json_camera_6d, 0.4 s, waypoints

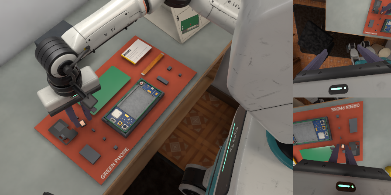R -174 57 745, -2 51 86, -81 49 -31, 24. L -144 246 402, -2 51 86, 37 -79 48, 128. Camera 709, 2 -51 -86
{"right": {"position": [-0.174, 0.057, 0.745], "rotation": [0.584, 0.702, -0.409, -0.812, 0.494, -0.311], "gripper": 0.024}, "left": {"position": [-0.144, 0.246, 0.402], "rotation": [-0.929, -0.328, 0.173, 0.370, -0.795, 0.481], "gripper": 0.128}}

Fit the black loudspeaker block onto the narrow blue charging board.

{"right": {"position": [-0.177, 0.065, 0.757], "rotation": [0.569, 0.710, -0.415, -0.822, 0.481, -0.304], "gripper": 0.024}, "left": {"position": [-0.143, 0.246, 0.402], "rotation": [-0.929, -0.327, 0.172, 0.369, -0.795, 0.481], "gripper": 0.128}}
